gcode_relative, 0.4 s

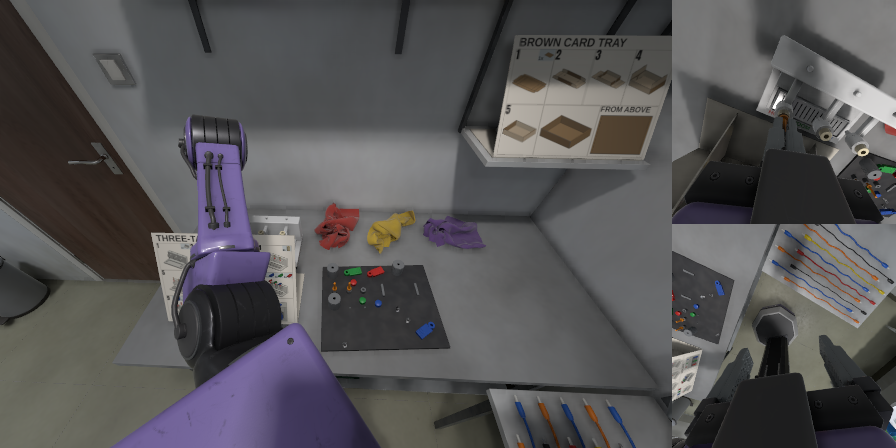R 392 -161 492, 0 0 -100, 0 -100 0, 94. L 177 765 165, 0 0 -100, 91 -41 0, 6. Base. Head 53 45. Camera 99 65 783, 42 56 -71, 80 -60 0

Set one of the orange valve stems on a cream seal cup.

T2 G91 G1 X0.3 Y0.1 Z-0.3 A0.0 B0.0 C0.0 S0.3
